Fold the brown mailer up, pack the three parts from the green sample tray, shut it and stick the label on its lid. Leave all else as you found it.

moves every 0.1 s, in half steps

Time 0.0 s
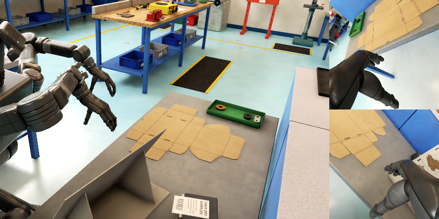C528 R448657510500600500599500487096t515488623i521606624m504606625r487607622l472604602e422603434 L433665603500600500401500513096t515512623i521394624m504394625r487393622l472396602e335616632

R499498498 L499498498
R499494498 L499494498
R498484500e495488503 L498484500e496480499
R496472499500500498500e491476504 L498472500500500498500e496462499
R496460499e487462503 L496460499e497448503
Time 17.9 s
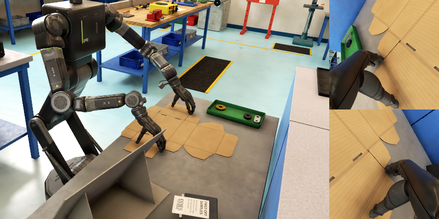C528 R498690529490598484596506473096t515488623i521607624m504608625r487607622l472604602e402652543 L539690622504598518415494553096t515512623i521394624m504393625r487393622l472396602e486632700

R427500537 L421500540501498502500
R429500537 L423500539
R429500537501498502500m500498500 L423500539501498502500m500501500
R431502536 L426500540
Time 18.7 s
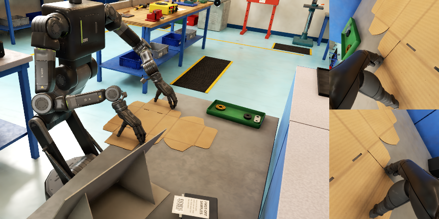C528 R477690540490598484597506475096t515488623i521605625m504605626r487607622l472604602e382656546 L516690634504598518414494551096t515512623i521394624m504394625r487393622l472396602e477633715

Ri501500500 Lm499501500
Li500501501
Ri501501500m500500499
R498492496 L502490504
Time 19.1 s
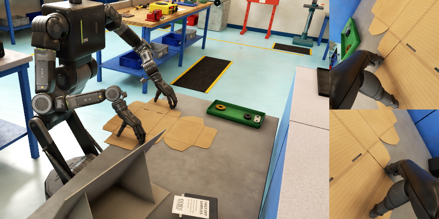C528 R477690540490598485597506475096t515488623i521605625m504605625r487607622l472604602e382656546 L516690634504598518414494551096t515512623i521395624m503394625r487393622l472396602e477633715

R496476491 L505474506e512484508
R504470500500492500500i500501500m500501501 L497470499499502498500t500495501i500501500m501506500r500506500l500504502
R520482526504476500500m500501501 L475482478496502495500t500489501i500499500m501511500r500511500l500508504
R532494547508464499500 L452496462493504494500t500488501m500512500r500512500l500508504
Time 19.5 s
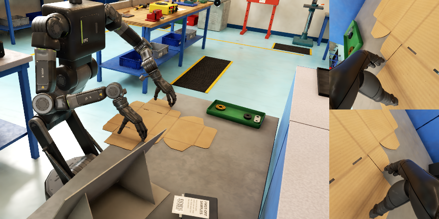C528 R479686542491598485599507484096t515488623i522605624m504606626r487607622l472604602e383655544 L514686632505599516415496552089t515505624i521398626m504402625r488401622l472401605e478632716

R536498556510458498500 L443500456493504494500t500487500m500512500r500512500
R535498559508458499500 L443500460493504494500t500488500m500512500r500512500l501506503
R536496561508458499500 L441498461493504494500t500487500m500512500r500512500l501509503
R538494560510458498500 L441498465490504493500t500493500m500512500r500512500l500511502
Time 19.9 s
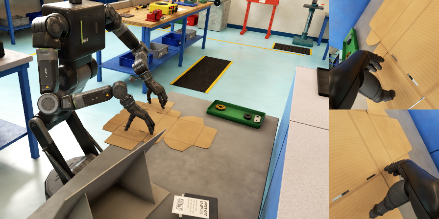C528 R487686554495599489599506513096t515488623i521605625m504606626r487607622l472604602e390654542 L503686624510599511416502555068t515490624i521397625m504417625r488416622l473410609e474638712

R538494560509458496500 L439496466490506493500t500492500i500505502m500501500r500497500l500501501
R536496561509458496500 L438494469491506495500t500499500i500501500m500501500r500501500l500502500e482520489
R536496561510458498500 L436494470491506495500t500497500i500506500m500502500r500503500l500505500e481518487
R538498560510460498500 L435494472491506495500t500498500i500509499r500505500l500506500
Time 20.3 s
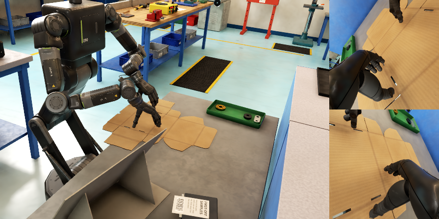C528 R494686566499600494591503542096t515488623i521605625m504606626r487607622l472604602e398652541 L491685618514599504419509558060t515486624i521402626m504420625r488419622l473417609e470642710

R541500561510458498500 L434496475491508495500i500511500r500505500l500505500
R538504560508458499500 L436496479489508496500i500511500r500502500
R538506560508458499500 L434494479489508494500i500512500l500502500
R528514549507468497500 L434496479489508494500i500511500
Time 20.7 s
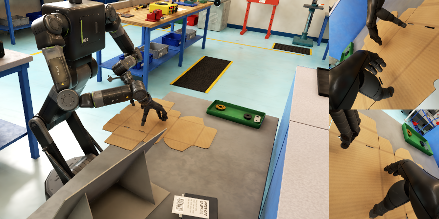C528 R502687578501600500576499565096t515488623i521605625m504606626r487607622l472604602e409649543 L478685613518598497422516561050t515484624i521417626m504422625r488422622l472420609e464646708

R516524526 L430498481486510493500t500493499i500502500m500503499
R503532507502496499500 L431502483484510494500t501480497i500505500m500506499e468514508
R498534501 L433506487483510492500t500499500i500502500m500501500e470510511
R497528499 L439512490482510490500t500506501m500498501
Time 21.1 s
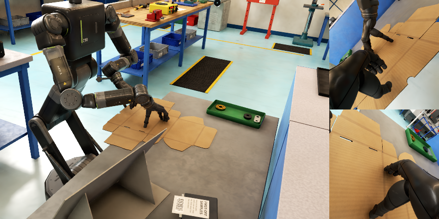C528 R504691581504600502573496568096t515486622i521605625m504605625r487607622l472604602e412649545 L465685610522596485428527564036t516474623i521422626m504426625r488422622l472420609e458649709

R497528497 L448520493483510488500i500501500
L463530495483510488500m500498500
Rt500503501m500503500 L477536497483510488500
L489532500486508489500
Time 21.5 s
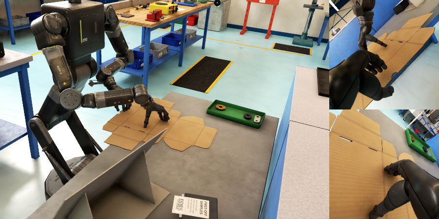C528 R504691581504600502573496568096t515485622i521605625m504604625r487607622l472604602e412649546 L457691609529592473435540565046t515483625i521423626m504423625r488422622l472420609e452650713

Rt500504502m499504501 L496518500
R494526496 L501506497
Rt501505502
Rt501505502m499505501
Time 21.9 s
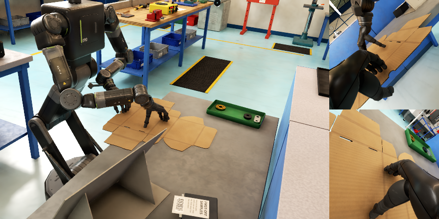C528 R504691581504600502573496568096t515486622i521605625m504605625r487607622l472604602e412649546 L457692608531590470436543564046t515483625i521423626m504423625r488422622l472420609e451650714

Rt501505502m499505501
Rt501506502m499506501
hold
L505500498
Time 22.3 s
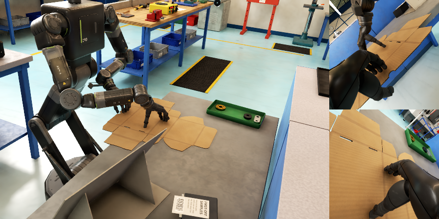C528 R504691581504600502573496568096t515487623i521605625m504605626r487607622l472604602e412649546 L457692608531590470436543564046t515483625i521423626m504423625r488422622l472420609e451650714

Rm499506500
Rt500506502 L506500499
hold
Rt500507502m498507500
Rm498507499 L505500498
L520502491499498503500
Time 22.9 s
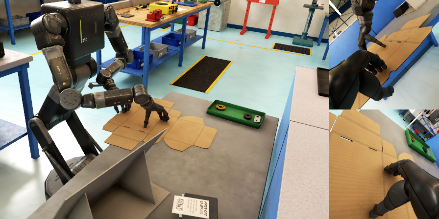C528 R504691581504600502573496568096t515487623i521605625m504606626r487607622l472604602e412649545 L458692608531590470436543564046t515483625i521423626m504423625r488422622l472420609e451650714

L534502487
L530488489
Rt501508502m499502500 L516472493e517494499
Rt501508503 L512458497e518494501
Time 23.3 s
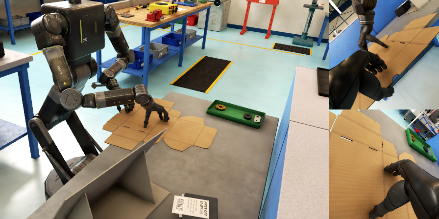C528 R504691581503600501573497568096t515486622i521605625m503610625r487607622l472604602e412649546 L462690606530591470435542564047t515485625i521423626m504423625r488422622l472420609e453649713

Rt501509503m499501501 L518452496e521492502
Rm500500501 L531446495e524490500
Rm500500501 L543442494t498496499e532486499
Rt501509503m501499501 L559442489500500500500t497493499e541482495
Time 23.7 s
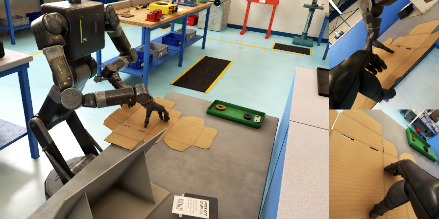C528 R504691581502600500573498568096t515487623i521605625m502610625r487607622l472604602e413648546 L466681606530591470435542564053t517490625i521423626m504423625r488422622l472420609e458647713

Rm502498501 L570448486t497490499e548480494
Rm503497501 L580464484t496489499e549478491
Rm503495501 L585482484t496489499e545478493
Rm504494501 L582500483t495490499e538480492
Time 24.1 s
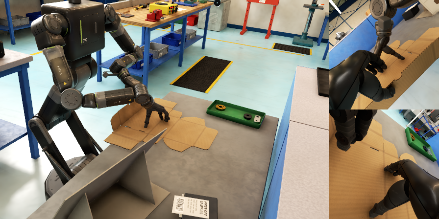C528 R504691580503600501574497568096t515488623i521605625m502611625r487607622l472604602e412649546 L479674603529591470435542564048t518485624i521423626m504423625r488422622l472420609e467644711

L575514482e528484489
Rm504493502 L562526481t494493499e519492489
Rm504492502 L550528484e512496488
Ri499502499m504491502 L533522490t495496500
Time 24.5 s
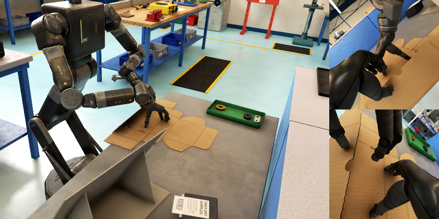C528 R504691581503600501574497568096t515488623i521605625m503610624r487607622l472604602e412649546 L490677600529591470435542564043t515481624i521423626m504423625r488422622l472420609e471642708

L519514494t496497500
Ri500501499m503490502 Lt496497500
L507506501t496499500i500498500m500498500r500498500l500498500
Rm503490502 L482488513t497500500i500497500m500497500r500497500l500497500
